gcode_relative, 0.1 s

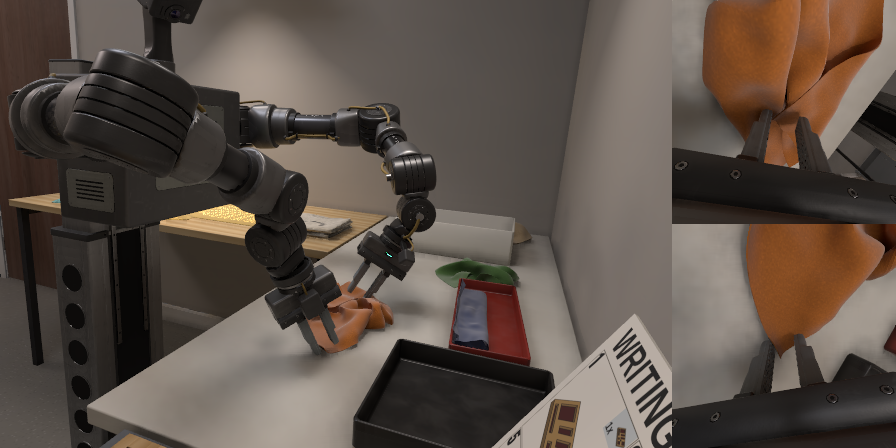R 501 -120 801, 29 31 -91, 62 66 42, 24. L 489 100 814, -47 -17 -87, -81 -30 50, 28. Base. Camera 765 -765 1161, -36 91 -22, 93 38 5

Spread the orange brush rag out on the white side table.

T1 G91 G1 X0.5 Y0.5 Z0.0 A0.0 B0.0 C0.0 S18.0
T2 G91 G1 X-0.7 Y-0.3 Z-0.8 A0.0 B0.0 C0.0 S21.3
